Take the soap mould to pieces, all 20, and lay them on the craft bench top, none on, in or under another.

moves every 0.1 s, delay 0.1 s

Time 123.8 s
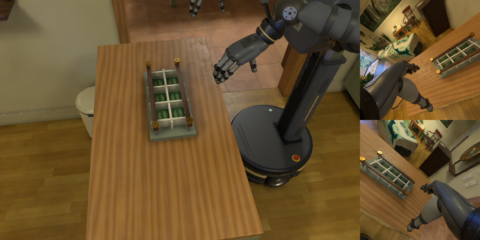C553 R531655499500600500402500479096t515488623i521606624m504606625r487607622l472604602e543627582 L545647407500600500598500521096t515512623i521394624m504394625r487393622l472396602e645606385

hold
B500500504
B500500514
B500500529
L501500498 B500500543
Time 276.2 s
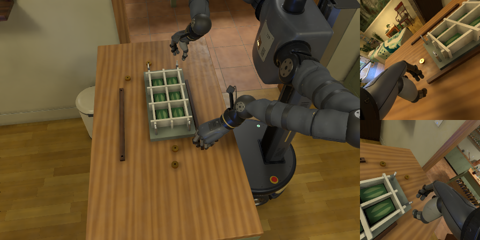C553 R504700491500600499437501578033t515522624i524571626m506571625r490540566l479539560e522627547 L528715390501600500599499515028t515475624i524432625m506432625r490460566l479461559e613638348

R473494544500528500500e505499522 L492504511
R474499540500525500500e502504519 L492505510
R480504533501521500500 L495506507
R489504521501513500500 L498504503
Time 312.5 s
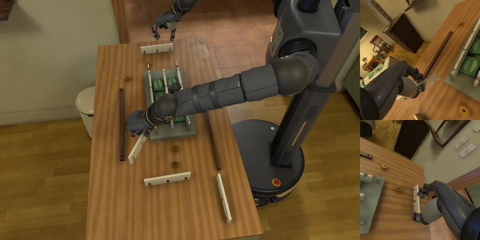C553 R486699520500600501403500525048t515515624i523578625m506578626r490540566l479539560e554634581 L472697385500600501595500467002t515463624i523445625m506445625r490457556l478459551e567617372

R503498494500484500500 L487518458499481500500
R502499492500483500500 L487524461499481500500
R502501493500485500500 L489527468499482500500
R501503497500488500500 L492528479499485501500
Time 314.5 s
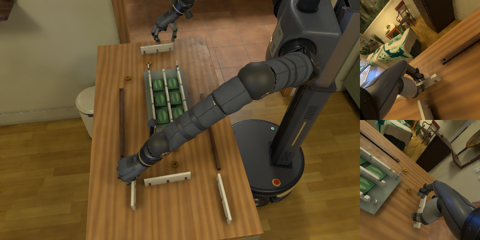C553 R488699516500600500401500486048t515515624i523578625m506578626r490540566l479539560e556637587 L464720359500600499599500513003t514463624i525446625m506445625r490457556l478459551e551627377

L500496500t500502500i500498500m499498500
L501490501t500503500i500497500m500497500
L503483502500500501500t500504500i500496500m500496500
L508475508499500506500t501511500i500487500m500489500r500500503l500501504
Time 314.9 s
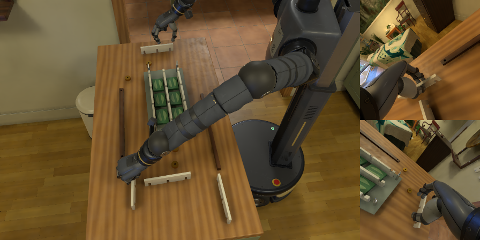C553 R488699516500600500401500486048t515515624i523578625m506578626r490540566l479539560e556637587 L464718359500600499599500513008t514466624i525443625m506442625r490457556l478458551e552625378

L512471516498501511500i500487500m500489500r500501504l500501503
L514472528497501514500i499490500r500502507l501502506
L514477539497500514500t500503500r500501504l500500503e519470513
L512484546498499512500r500499503l500500503e515478511
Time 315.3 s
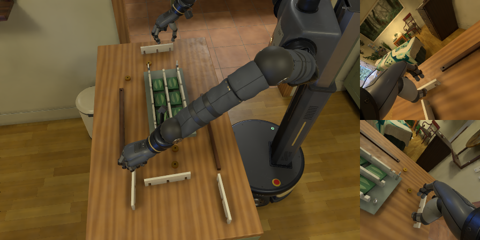C553 R488699516500600500401500486048t515515624i523578625m506578626r490540566l479539560e556637587 L468707366485599497598515512030t515476624i524430626m506431625r490459560l478460554e561614380

L512491547498499509500r500500502l500500502e511487507
L511496548499500505500r500500502e504491508
L509499548e498492511
L506500549501500496500r500500501l501500501e493492517
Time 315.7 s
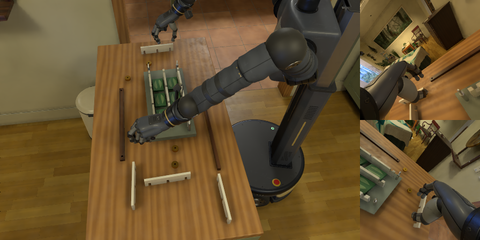C553 R488699516500600500401500486048t515515624i523578625m506578626r490540566l479539560e556637587 L473701387471595493595530513033t515477624i524429626m506430625r490459564l478460558e565606384

L504499550502500492500r500501501e492495514
L501498550502500490500e491501508
L500500549502500490500r500501501l500501501e488506505
L501504547503500490500e484509505
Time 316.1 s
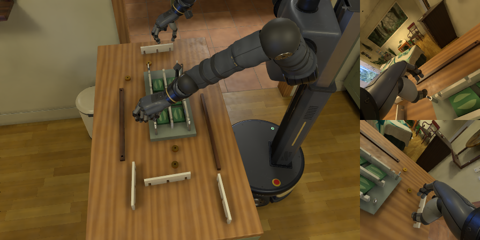C553 R488699516500600500401500486048t515515624i523578625m506578626r490540566l479539560e556637587 L475701409480598495597520514033t515477624i524429626m506430625r490459565l479460559e562605389

L502506547503500490500e481511506
L500509549502500492500e476516506
L499511548502500494500e473522506
L497512542502500495500e474524505
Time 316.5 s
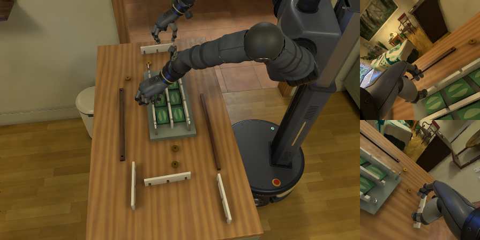C553 R488699516500600500401500486048t515515624i523578625m506578626r490540566l479539560e556637587 L476704431494600498599506514033t515477624i524429626m506430625r490460566l478461560e553610392

L496511534501500496500e477524504
L497506519e487515502
hold
L501499500
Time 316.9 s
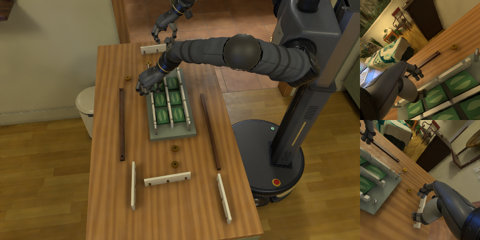C553 R488699516500600500401500486048t515515624i523578625m506578626r490540566l479539560e556637587 L475708445500600499599500514033t515477624i524429626m506430625r490460566l478461560e544619395

hold
Lt500496500i500505500m501504500
L501504501i500503499m500502499e498504498
L503507503t501489498i499506499m500505498r500499498l501499498e496509496
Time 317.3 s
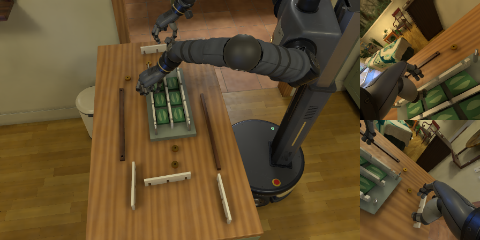C553 R488699516500600500401500486048t515515624i523578625m506578626r490540566l479539560e556637587 L475708445500600499599500514031t515476624i524430626m506431625r490460566l478461560e544619394

L503511503t500499500i500501500m500501500r500499500l501500500e494514493
L501513501t501492498i500505499m500504499r500500499l500500499e493517492
L500513500t499503501i501499500m500500501r500500501l500500501e495515492
L500510499m500499501e497512494
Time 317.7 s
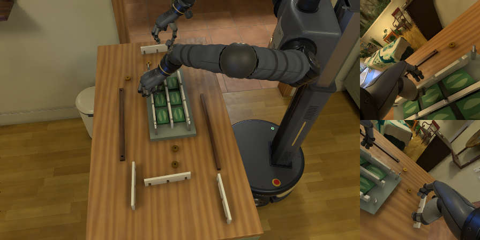C553 R488699516500600500401500486048t515515624i523578625m506578626r490540566l479539560e556637587 L476712446500600499599500514021t515470624i523434625m506434625r490459565l479461559e541625392

Lt499505501i500498501r500500501
hold
hold
hold
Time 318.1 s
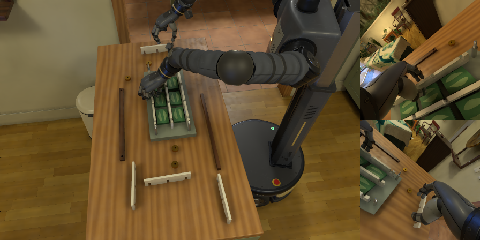C553 R488699516500600500401500486048t515515624i523578625m506578626r490540566l479539560e556637587 L476715446500600500599500514024t515472624i524434625m506434625r490460566l479461560e540628391

Lt500496500i500504500m500505500
Lt500495500i500505500
Li500505500m500506500
Lt500496500i500505500m500506500
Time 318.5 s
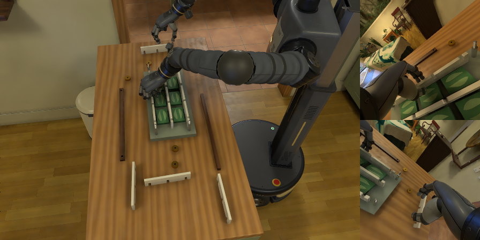C553 R488699516500600500401500486048t515515624i523578625m506578626r490540566l479539560e556637587 L476715446500600500599500514016t515469624i524438625m506438626r490460566l479461560e540628391

Lt500496500i500505500m500505500
Lt500496500i500506500m500506500
Lt500496500i500506500m500506500
Lt500498500i500506499m500501499
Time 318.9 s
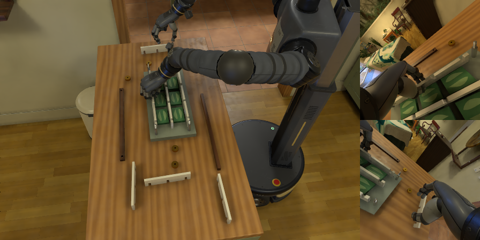C553 R488699516500600500401500486048t515515624i523578625m506578626r490540566l479539560e556637587 L476715446500600500599500514006t515465624i524444626m506444626r490460566l479461560e540628391

Lt500496499i499502499m500503498
L501500500t501486495i498505497m500506496r500500498l500500498
L501499500t502478491i498509496m499510495r500500497
L500496500t503477491i498511496m499511495l501500497
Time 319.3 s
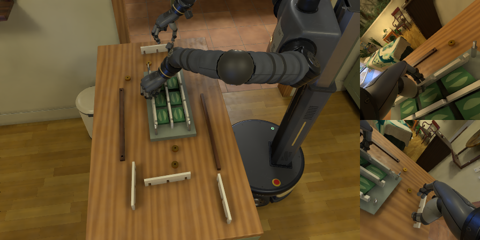C553 R488699516500600500401500486048t515515624i523578625m506578626r490540566l479539560e556637587 L476715446500600500599500514004t515465624i524445625m507445625r490460566l479461559e540628391

L500492500r500500497
L500485500r500500497l501499497
L501478501
L501471501i497511495r500500497l500500498
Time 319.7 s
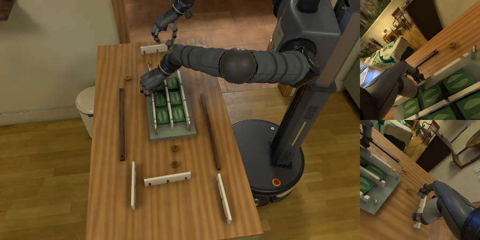C553 R488699516500600500401500486048t515515624i523578625m506578626r490540566l479539560e556637587 L476710446500600500599500514003t515463624i524446626m507445625r490460561l479460555e542626390

L500466501l500500498e509494492
L497462499e508499489
L494463495r500499498l500499498
L485479484
